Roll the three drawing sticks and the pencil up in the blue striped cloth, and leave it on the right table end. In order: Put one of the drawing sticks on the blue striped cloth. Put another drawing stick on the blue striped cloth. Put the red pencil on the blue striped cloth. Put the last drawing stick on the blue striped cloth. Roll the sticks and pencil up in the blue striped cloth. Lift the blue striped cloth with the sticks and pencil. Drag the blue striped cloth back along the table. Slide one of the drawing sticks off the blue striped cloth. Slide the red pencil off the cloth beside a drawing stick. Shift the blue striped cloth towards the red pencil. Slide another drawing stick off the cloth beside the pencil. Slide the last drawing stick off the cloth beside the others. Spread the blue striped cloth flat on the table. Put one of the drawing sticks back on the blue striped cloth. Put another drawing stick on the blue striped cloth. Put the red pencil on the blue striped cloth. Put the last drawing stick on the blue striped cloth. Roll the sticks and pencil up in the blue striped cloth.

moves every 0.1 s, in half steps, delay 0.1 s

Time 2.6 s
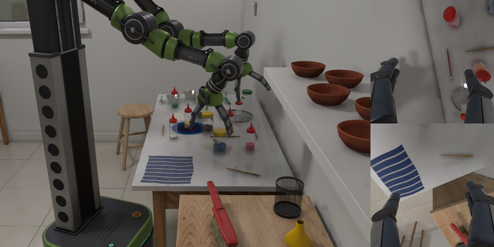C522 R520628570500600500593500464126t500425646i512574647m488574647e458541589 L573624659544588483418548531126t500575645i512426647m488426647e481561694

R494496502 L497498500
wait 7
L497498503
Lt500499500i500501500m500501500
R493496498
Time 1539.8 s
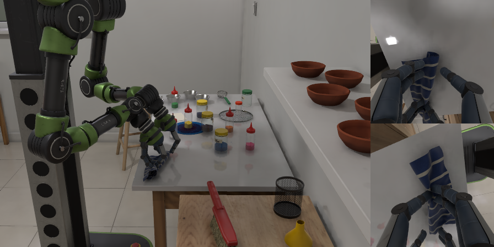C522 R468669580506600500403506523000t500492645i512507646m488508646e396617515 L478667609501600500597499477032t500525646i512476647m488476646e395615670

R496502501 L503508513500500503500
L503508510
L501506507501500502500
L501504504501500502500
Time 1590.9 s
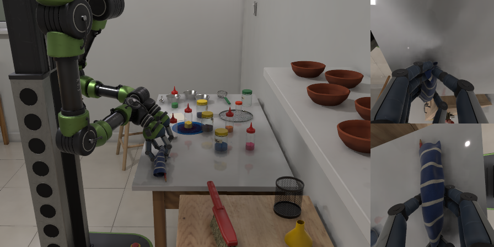C522 R473670593524590463404527502010t500487645i512514646m488513646e411621534 L473669617513592464599488503000t500507643i512492645m488492645e371605667

L500500500501500502500
hold
R499498498501500502500 L499498498
hold
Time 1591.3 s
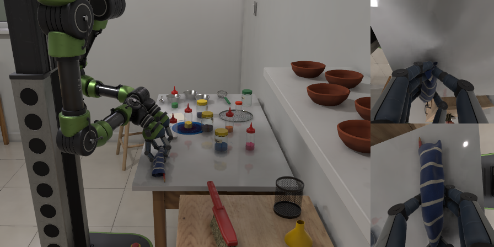C522 R472671593523590463403525503010t500487645i512514646m488513646e411621534 L473670617512593465599489503000t500507643i512493645m488492646e370604668

hold
R500500500
hold
hold
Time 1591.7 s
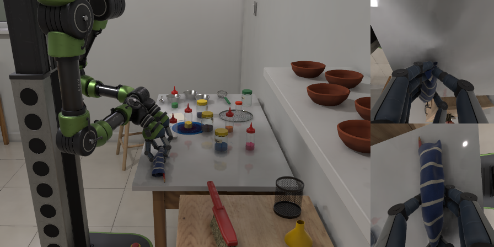C522 R472671593522590463403525503010t500487645i512514646m488513646e411621534 L473670617512593465599489503000t500507643i512493645m488492646e370604668

hold
R500500500501500502500
R500500500503500503500t500501500
R502500499502500506500t500500499
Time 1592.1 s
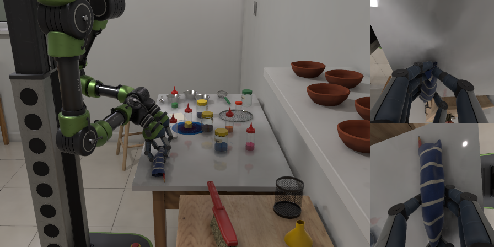C522 R472671593522591463403524503010t500487645i512514646m488513646e411621534 L473670617512593464599489503000t500507643i512493645m488492646e370604668

R502500499502500506500t500497501i500501501m500502501
R504500499504500507500t500495501i500502501m500503501
R506498501505500506500t500493501i500504501m500505501
R507498499505500506500t500495500
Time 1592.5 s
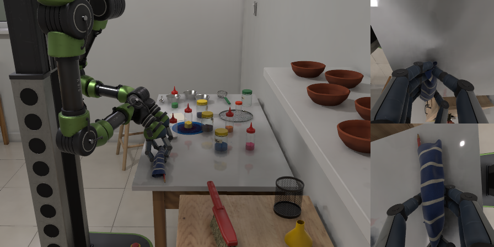C522 R473671593518592465402520503014t500484645i512516647m488515646e411621534 L473670617512593464599489503000t500507643i512493645m488492646e370604668

R507500499504498505500t500496500i500503500m500504500
R506500498504498505500t500497500i500503500m500503500
R506500498504498505500t500497500i500504500m500504500
R506500498504500505500t500497500i500504500m500504500
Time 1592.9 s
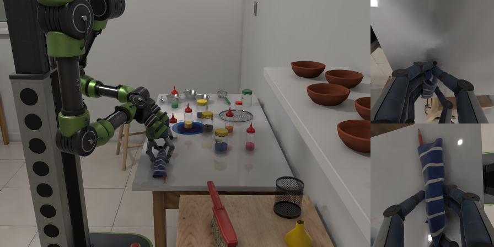C522 R474671593515593468402517503024t500479646i512519647m488519647e410621534 L473670617512593464599489503000t500507643i512493645m488492646e370604668

R506500498505500506500t500497500i500504500m500504500
R509500498t500497500i500503500m500503500
R509500498504500505500t500496500i500504500m500503500
R507500499504500505500t500496500m500503500
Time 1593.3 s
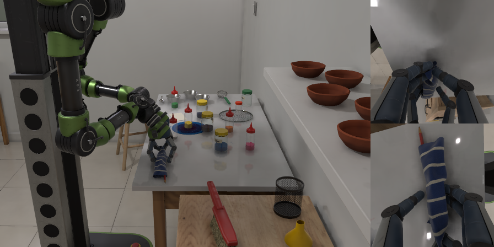C522 R475671592512595470401514503032t500475646i512524647m488524647e410621534 L473670617512593464599489503000t500507643i512493645m488492646e370604668

R506500498504498505500i500503500m500504500
R504500499504498505500t500497500i500503500
R504500499504500505500i500503500m500503500
R504500499t500498500
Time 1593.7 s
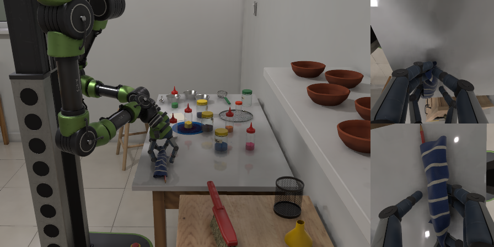C522 R476671592510596472401511503039t500471646i512527647m488527647e410621534 L473670617512593464599489503000t500507643i512493645m488492646e370604668

R504500499503500503500
hold
hold
hold
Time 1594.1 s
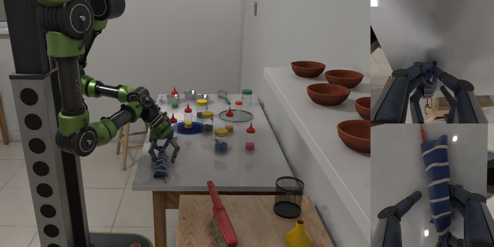C522 R477671592508596473400509503042t500470646i512529647m488529647e410621534 L473670617512593464599489503000t500507643i512493645m488492646e370604668

hold
hold
hold
hold
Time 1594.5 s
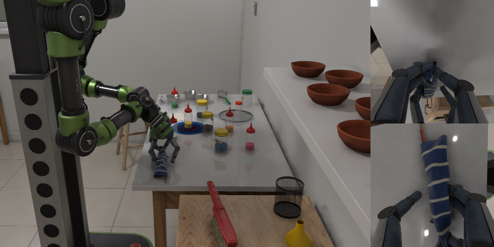C522 R477671592508596473400509503042t500470646i512529647m488529647e410621534 L473670617512593464599489503000t500507643i512493645m488492646e370604668

hold
hold
R499500498t500499500i500501500m500501500 L499500498504500502500
L502502499507500502500
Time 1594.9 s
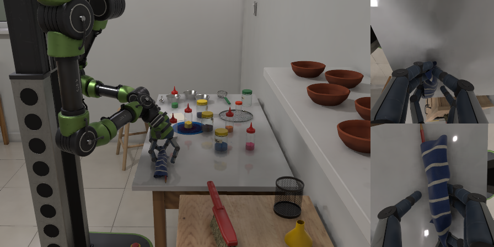C522 R477671592508596473400509503042t500470646i512529647m488529647e410621534 L473670617512593465599489503000t500507643i512493645m488492646e370604668

R496500498501500502500t500498500i500502500m500502500 L503504500508500504500
R496498498 L503506500509500505500
R496498498503500500500t500498500i500502500m500503500 L502504499509500505500
R496498498504500502500 L502504499509500505500
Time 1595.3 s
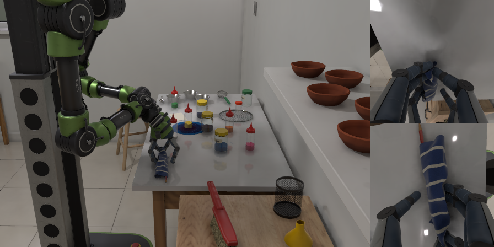C522 R477671592507596474400509503045t500468646i512531647m488530647e410621534 L473670617509595469600491502000t500507643i512493645m488492646e373606669

R496500498t500498500i500503500m500503500
R495500497503500503500t500498500m500502500 L500502500504500502500
R495500497503500503500t500497500i500503500m500502500 Lt500498500i500501500
R494498499503500503500m500502500 L500500500501500502500t500499500m500501500
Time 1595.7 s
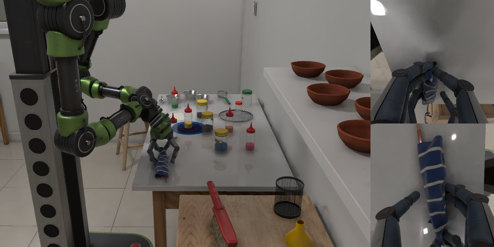C522 R476671592506597476400507503050t500466646i512533647m488533647e409621533 L474671617507596473600493502000t500507643i512493645m488492646e375607670

R496498498503500503500t500497500i500502500m500503500 L500498500501500502500i500501500
R497498500503500503500m500502500 Lt500501500i500499500m500499500
R496500498504500505500t500498500i500503500m500502500 L499498498503500503500t500505501i500496500m500496500
R496500501 Lt500508502i500493501m500494501
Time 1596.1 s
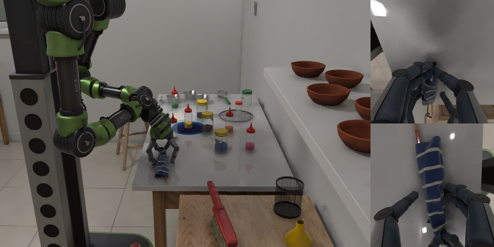C522 R475671592504597477400505503055t500463646i512535647m488535647e409621533 L474671618507596473600494502000t500508644i512492646m488491646e376607670

R494500499504500505500t500498500i500503500m500502500 L500500497504500502500
Rm500502500 Lt500507501i500493501m500494501
R497500500504500505500t500498500i500502500m500503500 L502500499503502503500
R497500500t500498500 Lt500506500i500495500m500494500
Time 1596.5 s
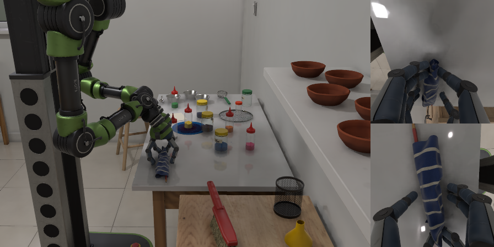C522 R474671592502598479400503503059t500462646i512538647m488537647e409621532 L474671617505597475600495502014t500516646i512485647m488485647e377608670

R499500498505500503500t500498500i500502500m500502500 L500498500503500503500t500503500m500497500
R497498497 Lt500505500i500495500m500495500
R497498497505500503500m500501500
R497494497t500499500m500501500 L499500498501500502500t500505500i500495500m500494500
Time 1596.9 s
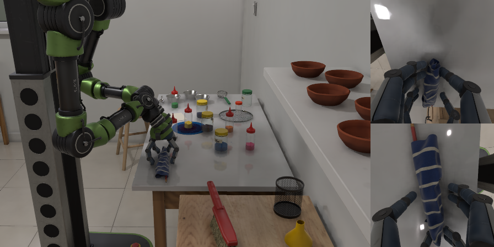C522 R474671592500598482400501503062t500460646i512539647m488539647e408621532 L474671617504597476600496501024t500521646i512480647m488480647e378608670

R497492497504500505500 Lm500496500
R497490500 Lt500505500i500495500m500495500
R499490498505500503500 L502498499501500502500
R499488498 Lt500505500i500495500m500495500
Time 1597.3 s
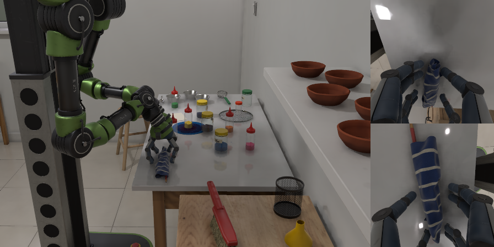C522 R474670592498599484400498503063t500459646i512539647m488539647e408621531 L474671617503597477600497501035t500527646i512475647m488475647e379609670

R499488498506500501500 L500498500503500500500
R499488498504500502500 Lt500505500i500495500m500495500
R499488498505500503500 L499496498503500500500t500503500
R499488498 L499492498503500500500t500504500i500496500m500496500
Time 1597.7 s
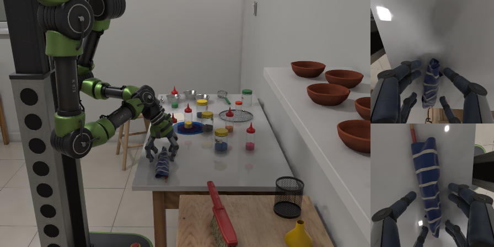C522 R474668592497599487400497503063t500459646i512539647m488539647e407621531 L474671617503597478600498501045t500532646i512470647m488470647e379609670

R499488498504500502500 L500486500506502501500t500503500i500497500
R499488498504500502500 L500480500507502499500
R497488497506500501500 L500476500508502501500t500502500i500498500m500498500
R499488498504500502500 L500474500510500500500
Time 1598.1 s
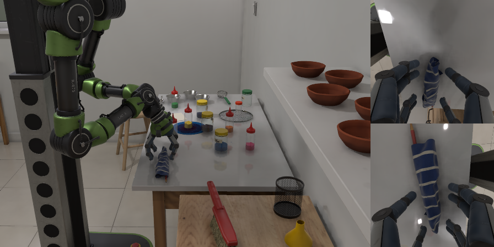C522 R474666592495599489400496503063t500459646i512539647m488539647e407621530 L474668617502598481600498500051t500535646i512467647m488467647e380609671

R499490498504500502500 L499474498510500500500
R500492500504500502500 L499478498508500501500
R499494498 L499482498506500501500i500499500
R499494498 L500486500506500501500
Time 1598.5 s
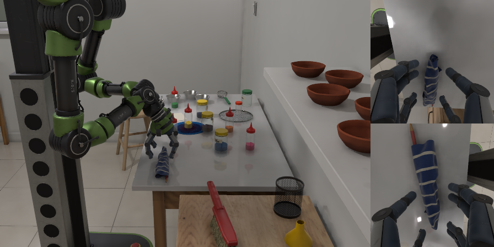C522 R474664592494600492400495503063t500459646i512539647m488539647e406621530 L474664617502599486600498500053t500536646i512466647m488466647e383610672

L499490498
R500496500501500502500
R500498500
hold
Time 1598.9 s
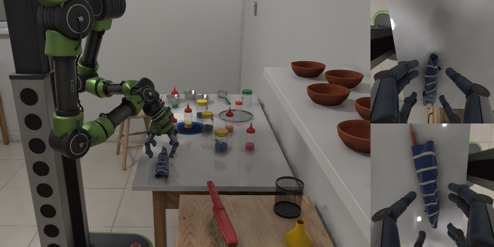C522 R474664591494600492400494503063t500459646i512539647m488539647e406621530 L474663617502599488600498500053t500536646i512465647m488466647e384611673

hold
R499500496
R498500491502498499500
R499498483
R498496476503498500500
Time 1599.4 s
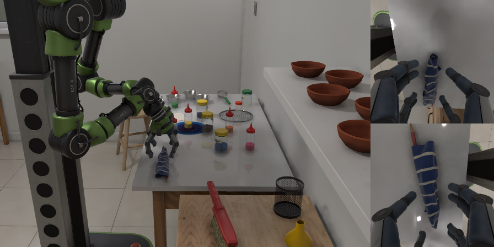C522 R474664591494600493400494502063t500459646i512539647m488539647e406621530 L474663617502599488600498500053t500536646i512465647m488466647e384611673

R496496467503496500500
R495496463506496501500t500501500i500499500m500499500
R495494455506494501500
R495494450506494501500
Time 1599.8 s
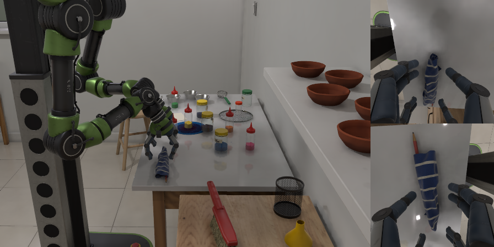C522 R473663586494600495400494500063t500459646i512539647m488539647e402620526 L474663617502599488600498500053t500536646i512465647m488466647e384611673

R494494445506494501500t500501500
R494496445506494501500
R494498443504496499500
R494502443503496500500
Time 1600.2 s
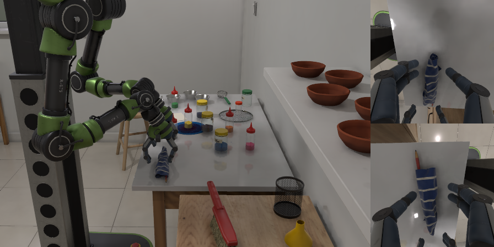C522 R472662577493600498400493496062t500460646i512539647m488539647e394618522 L474663617502599488600498500053t500536646i512465647m488466647e384611673

R493504444
R494506445502498499500
R496506444
R496506444
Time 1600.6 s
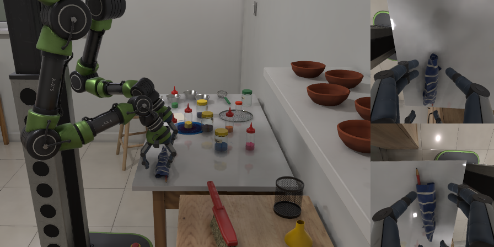C522 R472663567493600500400493494062t500460646i512539647m488539647e386616521 L474663617502599488600498500053t500536646i512465647m488466647e384611673

R496508444
R497510446
R498512453
R498516463
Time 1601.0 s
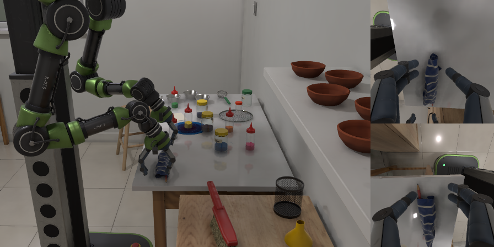C522 R471664558494600500400494494062t500460646i512539647m488539647e378614523 L474663617502599488600498500053t500536646i512465647m488466647e384611673

R498520473
R499520480
R500516487
R498512491
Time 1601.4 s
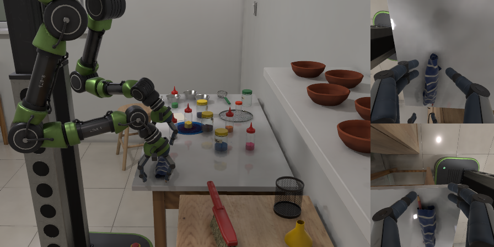C522 R471667552494600500400494494062t500460646i512539647m488539647e374613527 L474663617502599488600498500053t500536646i512465647m488466647e384611673

hold
hold
hold
hold
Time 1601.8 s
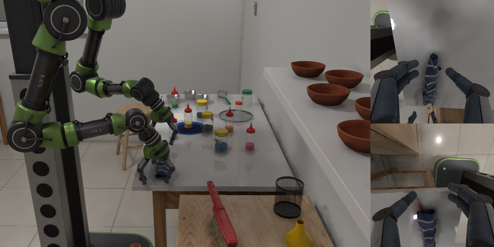C522 R471669551494600500400494494062t500460646i512539647m488539647e374612527 L474663617502599488600498500053t500536646i512465647m488466647e384611673

hold
R500502503
R500506503498502501500
R499508506
R498510504
R498510507500502500500
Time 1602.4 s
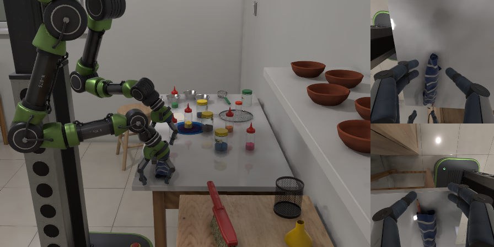C522 R471670552493600499400493495062t500460646i512539647m488539647e374613527 L474663617502599488600498500053t500536646i512465647m488466647e384611673

R496510508
R498508510500502500500
R499508511
R497506513
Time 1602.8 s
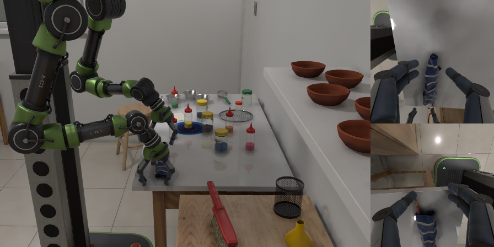C522 R470672553493600499400493496062t500460646i512539647m488539647e375613525 L474663617502599488600498500053t500536646i512465647m488466647e384611673

R499504514
R499502514
R499502514
R499500514
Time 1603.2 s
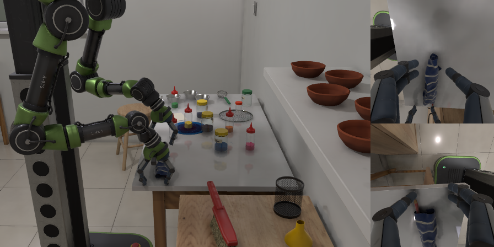C522 R470672555493600499400493496062t500460646i512539647m488539647e376613524 L474663617502599488600498500053t500536646i512465647m488466647e384611673

R499500514
R500500516
R500500516
R500500516
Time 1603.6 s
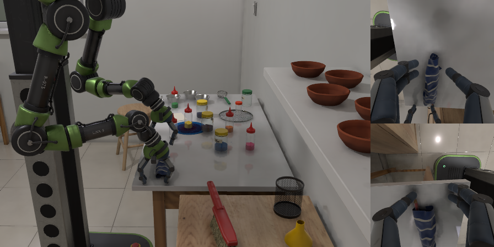C522 R470672558493600499400493497061t500461645i512539647m488539647e377613522 L474663617502599488600498500053t500536646i512465647m488466647e384611673

R499500514
R500498513
R499498514
R500500516
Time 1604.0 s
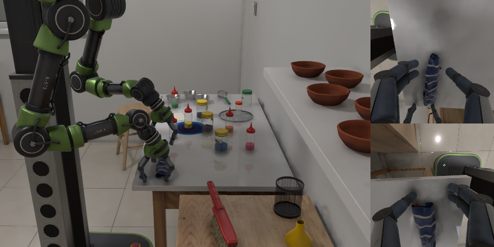C522 R470672560493600499400493496061t500461645i512539647m488539647e379614521 L474663617502599488600498500053t500536646i512465647m488466647e384611673

R500500516
R501500514
R501498514
R500500513
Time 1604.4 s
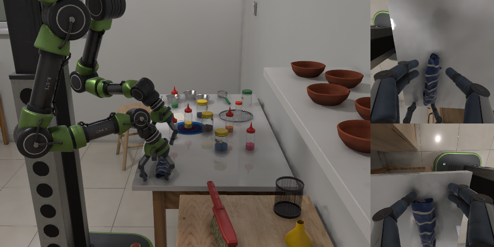C522 R470672563493600499400493496061t500461645i512539647m488539647e381614520 L474663617502599488600498500053t500536646i512465647m488466647e384611673

R499500511
R498500510
hold
R498500504
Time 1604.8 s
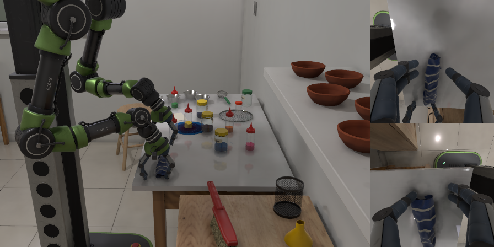C522 R470672565493600500400493496061t500461645i512539647m488539647e383615520 L474663617502599488600498500053t500536646i512465647m488466647e384611673

hold
hold
hold
hold
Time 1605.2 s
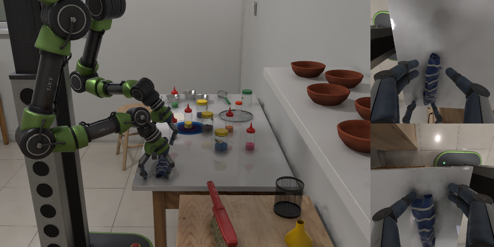C522 R470672565493600500400493496061t500461645i512539647m488539647e383615519 L474663617502599488600498500053t500536646i512465647m488466647e384611673

hold
hold
hold
hold
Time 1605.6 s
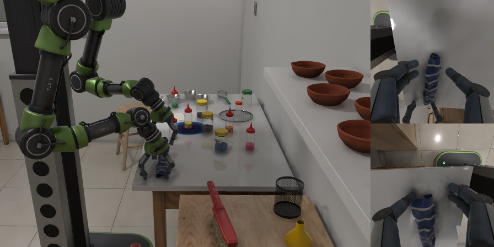C522 R470672565493600500400493496061t500461645i512539647m488539647e383615519 L474663617502599488600498500053t500536646i512465647m488466647e384611673

hold
hold
hold
hold
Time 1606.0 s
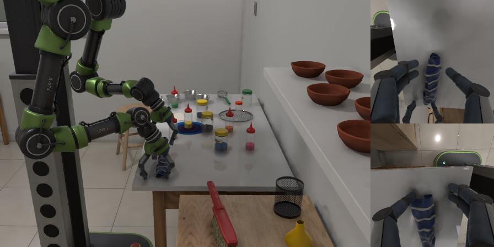C522 R470672565493600500400493496061t500461645i512539647m488539647e383615519 L474663617502599488600498500053t500536646i512465647m488466647e384611673

hold
hold
hold
hold
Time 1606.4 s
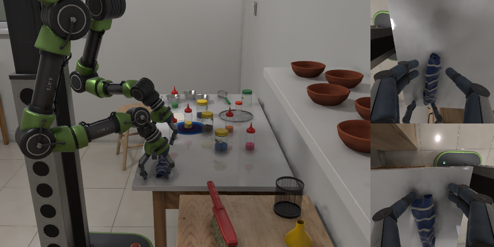C522 R470672565493600500400493496061t500461645i512539647m488539647e383615519 L474663617502599488600498500053t500536646i512465647m488466647e384611673

hold
hold
hold
hold
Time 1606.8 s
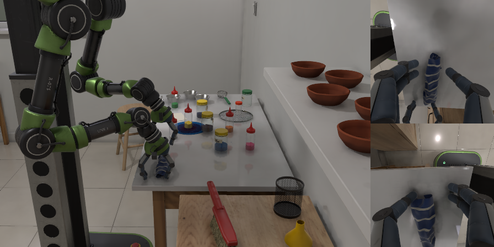C522 R470672565493600500400493496061t500461645i512539647m488539647e383615519 L474663617502599488600498500053t500536646i512465647m488466647e384611673

hold
hold
hold
hold
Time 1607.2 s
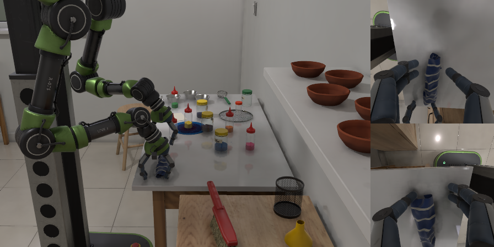C522 R470672565493600500400493496061t500461645i512539647m488539647e383615519 L474663617502599488600498500053t500536646i512465647m488466647e384611673

hold
hold
hold
hold
hold
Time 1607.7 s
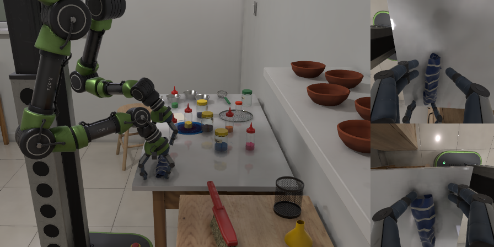C522 R470672565493600500400493496061t500461645i512539647m488539647e383615519 L474663617502599488600498500053t500536646i512465647m488466647e384611673

hold
hold
hold
hold
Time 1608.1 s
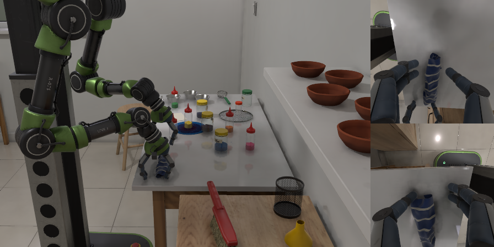C522 R470672565493600500400493496061t500461645i512539647m488539647e383615519 L474663617502599488600498500053t500536646i512465647m488466647e384611673

hold
hold
hold
hold
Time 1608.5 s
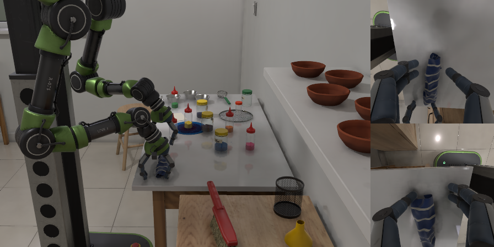C522 R470672565493600500400493496061t500461645i512539647m488539647e383615519 L474663617502599488600498500053t500536646i512465647m488466647e384611673

hold
hold
hold
hold
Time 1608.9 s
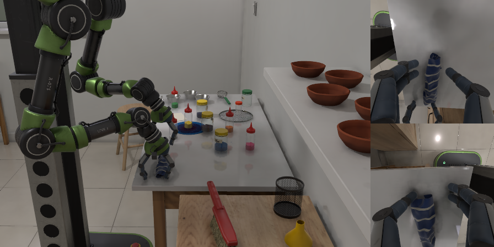C522 R470672565493600500400493496061t500461645i512539647m488539647e383615519 L474663617502599488600498500053t500536646i512465647m488466647e384611673

R501500502
R501500504500502500500
R499500506
R499498506
